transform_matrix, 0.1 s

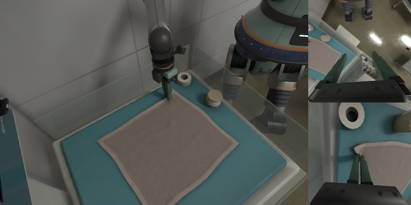R 378 -437 24, 8 10 -99, 63 77 13, 4. L 411 -8 304, 0 0 -100, 0 100 0, 80. Camera 791 -361 573, -55 -18 -81, -21 97 -7
right matrix: -0.774 0.627 0.081 0.378 0.633 0.768 0.102 -0.437 0.002 0.130 -0.991 0.024; gripper: 0.004
left matrix: -1.000 -0.001 -0.001 0.411 -0.001 1.000 0.000 -0.008 0.001 0.000 -1.000 0.304; gripper: 0.080

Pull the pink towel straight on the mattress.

right matrix: -0.775 0.627 0.080 0.390 0.632 0.768 0.101 -0.423 0.002 0.129 -0.992 0.052; gripper: 0.000
